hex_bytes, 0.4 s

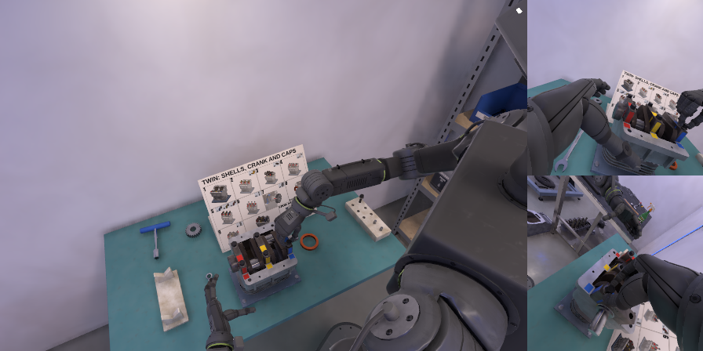R 42 749 451, 0 100 0, -85 0 -52, 8, tips 14 24 105, 13 53 105, 6 38 58, -9 35 52, -18 34 47. L -107 749 302, 51 36 78, 78 20 -59, 81, tips 12 25 95, 18 -104 95, 3 -104 96, -10 -104 93, -24 -101 75. Base. Camera 976, -3 72 70, 100 4 0

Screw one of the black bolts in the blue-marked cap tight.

800800800800800800FDD77285A80787F7A4805800800800800800800800800800800800800800800800000800800800800800800800800800800800800800800800800800800
